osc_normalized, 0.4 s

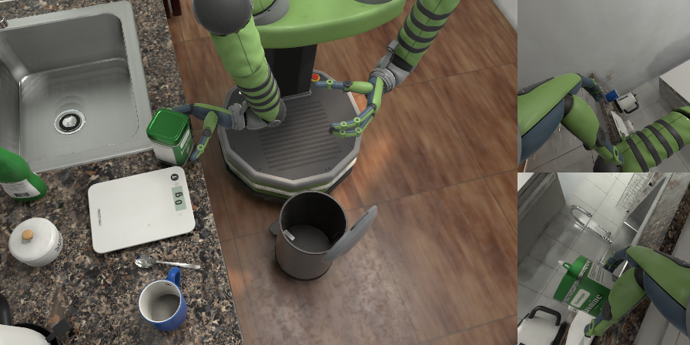R 455 -474 950, 59 -81 2, -81 -59 1, 108, tips 15 -21 143, 23 102 144, 6 103 143. L 484 -118 1010, -5 -100 0, -100 5 -1, 112, tips 15 23 143, 23 -104 144, 6 -104 144. Camera 1052 -443 1837, -46 13 -88, 26 97 1

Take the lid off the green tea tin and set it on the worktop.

[-0.012, 0.026, 0.238, 0.224, 0.328, -0.001, -0.83, 0.000, 0.000, 0.000, 0.000, 0.000, 0.000, 0.000, 0.000, 0.000, 0.000, 0.000, 0.000, 0.000, 0.000, 0.000, -0.89, 0.000, 0.000, 0.000, 0.000, 0.000, 0.000, 0.000, 0.000, 0.000]
